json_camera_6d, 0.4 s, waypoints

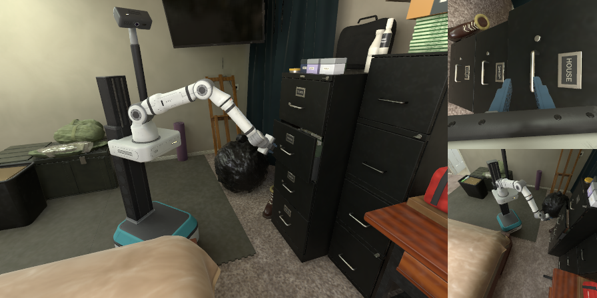R 304 -2 1294, 59 25 77, 48 -87 -8, 34. Camera 655, -3 -92 -38
{"arm": {"position": [0.304, -0.002, 1.294], "rotation": [-0.651, -0.413, 0.636, 0.479, -0.874, -0.078], "gripper": 0.034}}

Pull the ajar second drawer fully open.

{"arm": {"position": [0.366, 0.008, 1.330], "rotation": [-0.620, -0.457, 0.637, 0.428, -0.878, -0.214], "gripper": 0.034}}
